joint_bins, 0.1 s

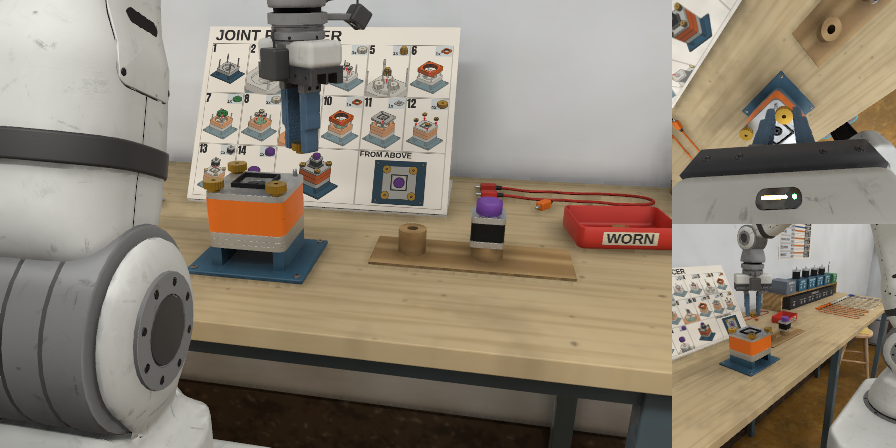R joints 0 14 107 0 59 -141, 531 -2 151, -1 -1 -100, -63 -78 1, 24. Torso joints 405. Base. Camera -222 -220 334, 91 21 -35, 22 -97 -1

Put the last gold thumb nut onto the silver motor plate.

127 129 128 128 126 115 45 128 128 128 128
